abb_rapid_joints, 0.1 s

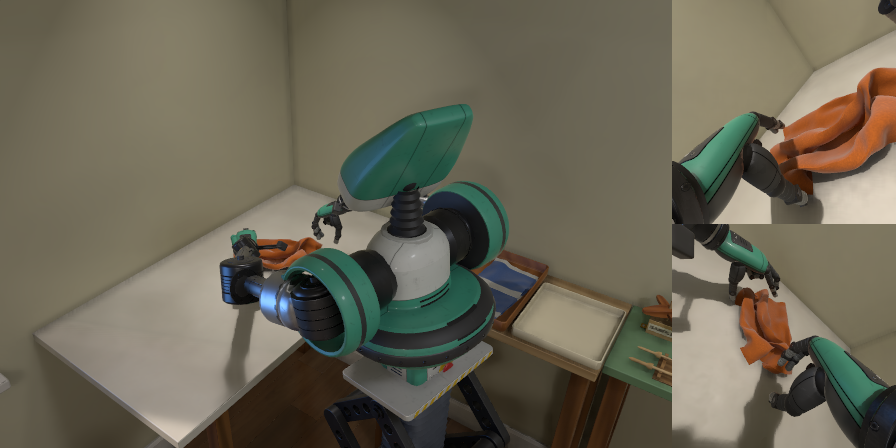R joints 45 55 -43 100 54 -61 18, 559 -260 97, 0 0 -100, 96 27 0, 42, tips 15 18 125, 24 75 125, 6 75 125, -10 40 66, -21 39 59. L joints 78 3 -102 41 36 -9 55, 708 -73 46, 36 -23 -90, -77 48 -43, 96, tips 15 12 123, 24 -105 125, 6 -106 125, -10 -40 66, -21 -40 59. Torso joints 275. Base. Camera -599 767 1072, 63 -58 -51, -68 -74 0
T_ROB_R: MoveAbsJ [44.7,55.5,-42.6,100.0,53.6,-61.0,18.3], vmax, fine, tool0;
T_ROB_R: g_MoveTo 41.8;
T_ROB_R: Set_thumb [15.1,18.2,124.6];
T_ROB_R: Set_index [24.0,74.9,125.1];
T_ROB_R: Set_middle [6.2,75.0,125.0];
T_ROB_R: Set_ring [-9.8,40.1,66.4];
T_ROB_R: Set_little [-20.9,39.3,59.5];
T_ROB_L: MoveAbsJ [77.7,3.3,-102.3,41.4,36.3,-9.4,55.3], vmax, fine, tool0;
T_ROB_L: g_MoveTo 96.0;
T_ROB_L: Set_thumb [15.0,11.9,122.7];
T_ROB_L: Set_index [23.8,-105.0,124.6];
T_ROB_L: Set_middle [6.3,-105.9,125.3];
T_ROB_L: Set_ring [-9.8,-40.3,66.0];
T_ROB_L: Set_little [-21.4,-39.5,59.3];
Set_torso [275.1];
Set_base [0.0,0.0,0.0];

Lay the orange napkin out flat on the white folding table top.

T_ROB_R: g_MoveTo 42.0;
T_ROB_R: Set_thumb [15.2,18.0,124.6];
T_ROB_R: Set_index [24.0,75.0,125.0];
T_ROB_R: Set_middle [6.2,75.1,124.9];
T_ROB_R: Set_ring [-9.8,40.1,66.8];
T_ROB_R: Set_little [-20.6,39.3,59.5];
T_ROB_L: MoveAbsJ [79.9,-3.6,-114.4,31.3,50.3,-4.3,53.9], vmax, fine, tool0;
T_ROB_L: g_MoveTo 95.6;
T_ROB_L: Set_thumb [15.0,12.0,122.7];
T_ROB_L: Set_index [23.8,-106.1,124.4];
T_ROB_L: Set_middle [6.3,-106.1,125.3];
T_ROB_L: Set_ring [-9.8,-40.5,66.7];
T_ROB_L: Set_little [-21.2,-39.5,60.0];
Set_base [0.2,0.1,0.0];
